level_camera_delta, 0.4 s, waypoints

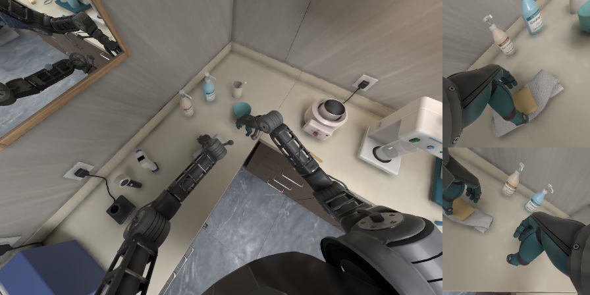R 119 698 393, 0 100 0, -64 0 77, 45, tips 15 17 125, 21 76 125, 4 77 125, -12 77 122. L -69 765 327, 0 100 1, 58 1 -82, 77, tips 15 -1 124, 21 -93 125, 4 -93 125, -13 -93 122. Base. Camera 1696, 0 92 39, 100 0 0

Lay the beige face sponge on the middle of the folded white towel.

R499500500500500500501t500500499r500500500 L477444472499499500501t500500500i500499500m500500500r501499500 B500500500
